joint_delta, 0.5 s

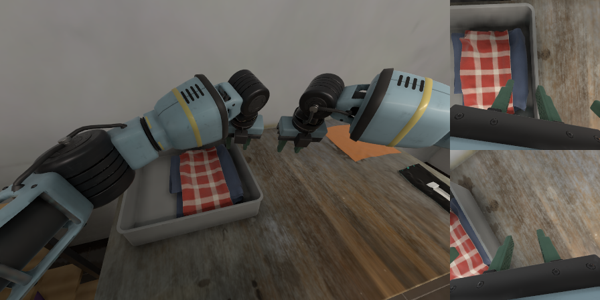R joints 129 37 -96 90 -99 77 -122, 632 -199 923, 33 1 -94, -5 -100 -3, 43. L joints 117 -3 -75 61 60 -94 58, 641 -37 929, 34 4 -94, -2 -100 -5, 41. Torso joints 357. Base. Head 0 40. Camera 216 0 1267, 76 0 -64, 0 -100 0

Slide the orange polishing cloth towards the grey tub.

R486547510462524461271494 L490465491513488477672498 E501500
